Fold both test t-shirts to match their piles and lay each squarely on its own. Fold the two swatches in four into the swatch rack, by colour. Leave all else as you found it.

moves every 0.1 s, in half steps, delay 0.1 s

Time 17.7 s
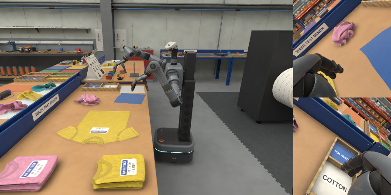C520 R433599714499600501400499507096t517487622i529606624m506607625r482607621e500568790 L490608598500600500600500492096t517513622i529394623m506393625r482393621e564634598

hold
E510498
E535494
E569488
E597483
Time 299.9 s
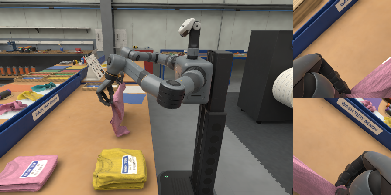C520 R454589573527596500404527502000t518546620i525560625m506558625r487552621e524553643 L453589473527596499596473497000t515461624i524448625m506448626r487453621e526553407

R454540503500500504500 L452538503
R456540503 L454540503500500504500
R456540503500500504500 L454540503
R454540505 L456542501500500504500
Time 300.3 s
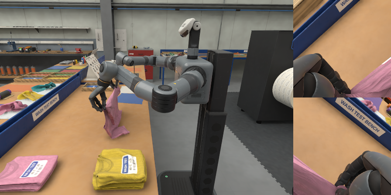C520 R443598574525597500403525501000t518546620i525560625m506558625r487552621e520558639 L442597474525597499597475497000t515461624i524448625m506448626r487453621e520559411

R454540505502500504500 L458542501e483514515
R456540503 L456542503500500504500
R456542503500500504500e485514485 L454540503
R456544503 L456542501500498504500
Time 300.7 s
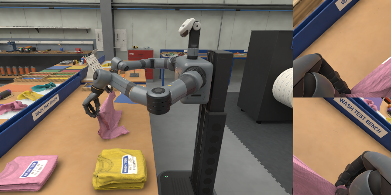C520 R434607575523597501403523501000t518546620i525560625m506558625r487552621e515563636 L433607475524597499597476497000t515461624i524448625m506448626r487453621e515563416

R454544503500500504500 L456542501
R456544503 L456544499500500504500
R456542503500502504500 L454544497
R454540503500502504500 L454544499500500504500
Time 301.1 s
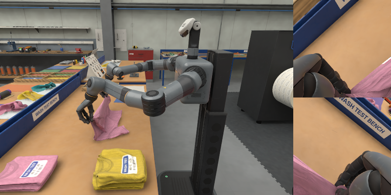C520 R424617575522598500402522501000t518546620i525560625m506558625r487552621e511567631 L423616475522598499598478497000t515461624i524448625m506448626r487453621e511568421

R454540503500500504500 L456542501
R454542503500500504500 L456542503500500504500
R456540503500500504500 L454540503
R456538503500500504500 L452542501500500504500
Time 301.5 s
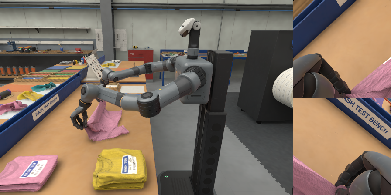C520 R414626576520598500402520501000t518546620i525560625m506558625r487552621e507572625 L413626476520598499598480497000t515461624i524448625m506448626r487453621e506572428

R454540503500500504500 L454542499500500504500
R454540503502500504500 L454540499502500506500
R454540503502502504500 L454540501
R454538503500502504500 L456540501
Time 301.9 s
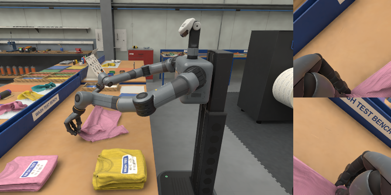C520 R404635576518598501402518501000t518546620i525560625m506558625r487552621e502575617 L403635476518598500598482497000t515461624i524448625m506448626r487453621e501576437

R454538503 L456538501
R462530502 L464530502
R472522502 L474520502
R486510501 L486510501
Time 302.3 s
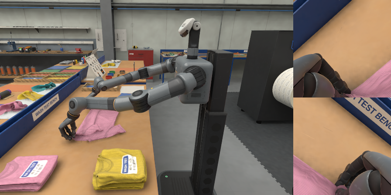C520 R395643576517598500402517502000t518546620i525560625m506558625r487552621e497578605 L395643476518598500598482497000t515461624i524448625m506448626r487453621e496577450

L496502500
L500498498498498502500
hold
hold
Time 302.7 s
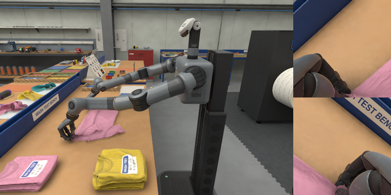C520 R394644576517599500401517502000t518546620i525560625m506558625r487552621e496578602 L394643476517599499599483498000t515461624i524448625m506448626r487453621e495577454

L500502502t506464482i498523489
R500502500t502514494i499483494m500493497r500502500 L498502502t505471487i499517492m500509495r500498500
Rt500496501i500496498m500502499r499508500 L496502502t503490496i500501499m500500498r499492500
R500502500t499489503i500499499m500502500 Lt502497499i500499499m500500499r499494500
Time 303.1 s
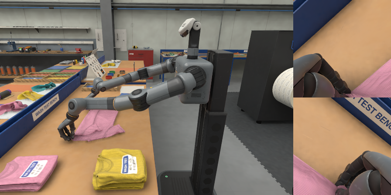C520 R394644576517599500401517502000t518545621i525560625m506558625r487553621e496578602 L393644477517599499599483498000t515461624i524448625m506447626r487452621e495577455

R500502500t499482503i501506499m500508500r499508500 L496500500t502504499i501491500m500494499r499492500
Rt499476502i501515500m500514500r499509500 L496500500t502511499i502484500m500488499r499489500
Rt499481501i501516501m500514500r499512500 L498500502t501518499i502482498m500486498r499484500
Rt500489500m500510500r499510500 Lt500518500i501484499m500486500r498482500
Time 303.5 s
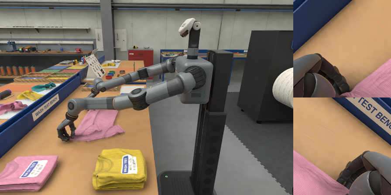C520 R394644576517599500401517502028t517524624i526569624m506569624r486565621e496578602 L392644476517599499598483498014t517467623i525435625m506438624r486439621e495577457

R500500500i500504500r499509500 Li501491500m500488501
Rt500499500 L500500500i500497501m500493501
hold
hold
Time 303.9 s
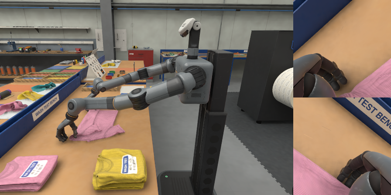C520 R394644576517599500401517502042t517517624i526576625m506576624r485576621e496578602 L392644477517599499599483498041t517482623i526424625m506425625r485424621e495577457

R502492500m500501500r500501500 L500492500i500499500m500499500
R502484500t500499500i500501500r500502500 L500484498t500501500m500498500r500499500
R502474500m500501500 L500472498
R502468500t500498500i500502500m500502500 L500466498t500502500i500498500r500498500
R502464500t500499500r500501500e499480516 L500464498m500499500
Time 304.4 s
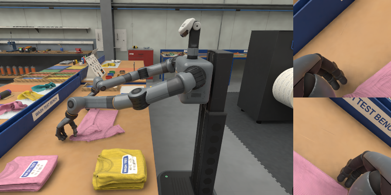C520 R394641576517599500401517502043t517517624i526576625m506577624r485577621e496577603 L392641477517599499599483498043t517483623i526423625m506423625r485423621e495576455

R502464500t500499500r500501500 L502466500m500499500
R502470500 L500472500
R502480500 L500480500
R502490500 L500490500
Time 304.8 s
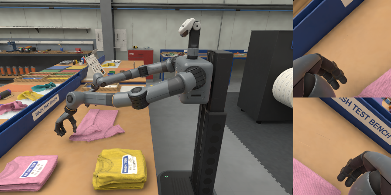C520 R395634576516599500401516502046t517516624i526578624m506578625r485578621e496574607 L392633476517599499599483498046t517485623i526422625m506422625r485422621e494573452

L500496500
hold
hold
R516488501500496504500 L516488501502500504500e510496459
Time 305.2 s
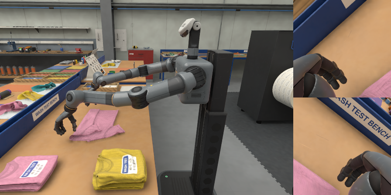C520 R395633576517599500401517502046t517516624i526578624m506578625r485578621e497573607 L392632476517599499599483498046t517485623i526422625m506422625r485422621e494573452

R532474502500494506500t500501500r500499500 L534474502502502506500t500499500i500501500r500501500
R552458503499492510500i500499500m500499500 L554462501501502510500m500501500
R564448502499490514500m500498500r500498500 L568452504501500512500
R570452502499488514500t500504500i500498500m500499500r500499500 L574454502501500514500t500496500i500502500m500502500
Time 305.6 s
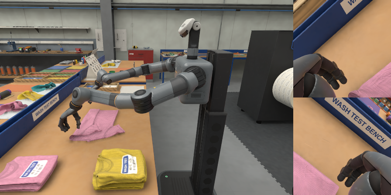C520 R403627577510599501401510497045t517516624i526577625m506578624r485578621e502573617 L400627477511599500599489497045t517484623i526423625m506422625r485423621e499573439

R568462500499488512500t500502500m500498500r500498500 L574462502501500514500t500498500m500502500r500501500
R566476500499488510500t500503500i500498500m500499500 L576476503501500510500t500496500i500503500
R562488500498490508500t500508499i500496500m500497500r500497500e549486549 L576486503502500508500t500499500i500502500m500502500r500502500
R560496502498490504500t500501500i500499500m500499500r500498500e544484541 L578494505t500498500i500502500
